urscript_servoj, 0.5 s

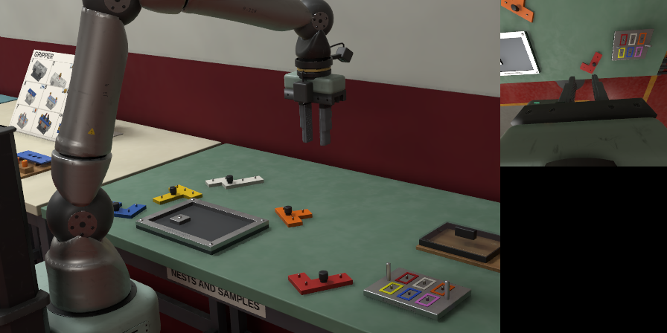R joints 31 9 3 98 -1 73 -29, 440 -213 279, 0 0 -100, 3 -100 0, 31. Torso joints 505. Camera -665 -1121 695, 68 67 -31, 69 -72 -6
servoj([0.5405, 0.1636, 0.0578, 1.7108, -0.0096, 1.2682, -0.5095])
rq_move(184)
set_torso([0.505])

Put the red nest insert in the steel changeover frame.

servoj([0.6102, 0.2724, 0.0329, 1.9799, -0.0109, 0.8932, -0.7735])
rq_move(183)
